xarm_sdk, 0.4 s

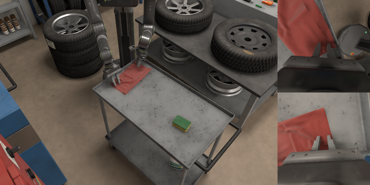R 659 25 808, 30 27 -91, 67 -74 0, 23. L 465 155 807, 9 -26 -96, -94 -34 0, 21. Camera 1772 280 2001, -65 -6 -76, -6 100 -3
right.set_servo_cartesian([659.0, 24.6, 808.2, -180.0, -24.1, 42.0])
right.set_gripper_position(181)
left.set_servo_cartesian([465.1, 155.0, 807.4, 180.0, -16.0, -70.2])
left.set_gripper_position(163)

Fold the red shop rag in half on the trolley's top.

right.set_servo_cartesian([659.1, 24.3, 804.3, -180.0, -24.2, 42.0])
left.set_servo_cartesian([465.8, 155.7, 803.7, 179.9, -16.0, -70.2])
left.set_gripper_position(178)
